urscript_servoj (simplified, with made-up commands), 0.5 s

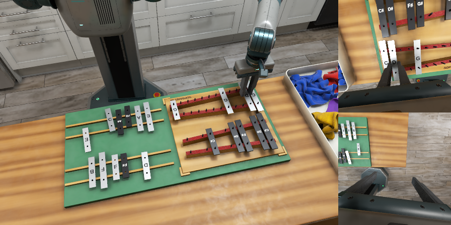R joints -16 135 28 110 132 -80 34, 480 -363 1141, 0 0 -100, 0 -100 0, 128. L joints 87 91 -89 113 89 -88 30, 422 577 873, 0 0 -100, 14 -99 0, 21. Torso joints 628. Base. Camera 1095 259 1727, -57 1 -82, 6 100 -3
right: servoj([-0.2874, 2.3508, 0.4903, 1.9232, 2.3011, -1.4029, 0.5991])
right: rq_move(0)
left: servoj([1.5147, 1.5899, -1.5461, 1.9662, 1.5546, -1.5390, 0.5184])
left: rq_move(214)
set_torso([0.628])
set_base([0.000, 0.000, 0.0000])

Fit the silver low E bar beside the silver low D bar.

left: servoj([1.5247, 1.5871, -1.5323, 1.9705, 1.5646, -1.5618, 0.5251])
left: rq_move(184)
set_base([0.000, 0.000, 0.0001])
